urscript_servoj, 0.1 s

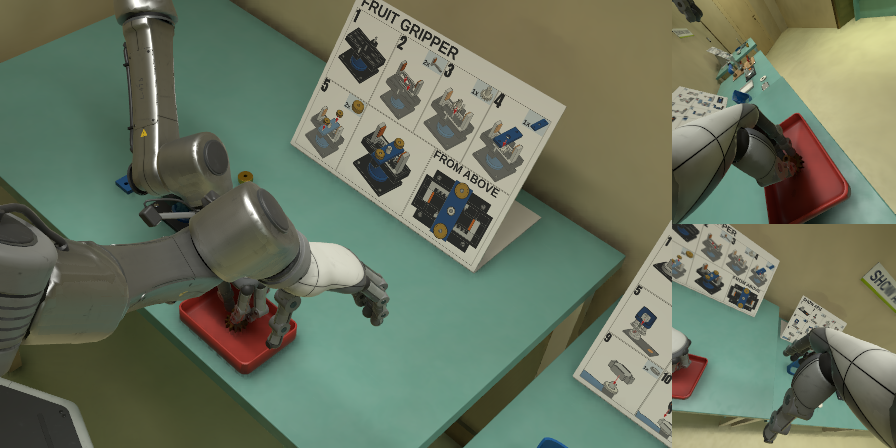R joints -6 111 -29 134 32 -31 80, 471 -457 256, 0 0 -100, 100 0 0, 104, tips 9 -10 133, 25 112 135, 7 113 135, -11 113 131. L joints 75 6 -110 89 29 -32 67, 461 -243 38, 0 0 -100, -33 95 1, 7, tips 16 -35 135, 26 -57 136, 7 -59 135, -11 -47 60. Torso joints 826. Base. Camera 93 -1075 1132, 38 60 -70, 89 -45 9
servoj([-0.0962, 1.9403, -0.5011, 2.3458, 0.5624, -0.5462, 1.3962]) # right
rq_move(0) # right
set_thumb([0.009, -0.010, 0.133]) # right
set_index([0.025, 0.112, 0.135]) # right
set_middle([0.007, 0.113, 0.135]) # right
set_ring([-0.011, 0.113, 0.131]) # right
servoj([1.3170, 0.1130, -1.9227, 1.5526, 0.5018, -0.5564, 1.1663]) # left
rq_move(237) # left
set_thumb([0.016, -0.035, 0.135]) # left
set_index([0.026, -0.057, 0.136]) # left
set_middle([0.007, -0.059, 0.135]) # left
set_ring([-0.011, -0.047, 0.060]) # left
set_torso([0.826])
set_base([0.000, 0.000, 0.0000])

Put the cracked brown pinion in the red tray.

servoj([1.3183, 0.1122, -1.9216, 1.5556, 0.5021, -0.5597, 1.1675]) # left
rq_move(229) # left
set_thumb([0.016, -0.033, 0.135]) # left
set_index([0.026, -0.060, 0.136]) # left
set_middle([0.007, -0.062, 0.135]) # left
set_ring([-0.012, -0.047, 0.060]) # left
set_base([0.000, 0.000, 0.0003])
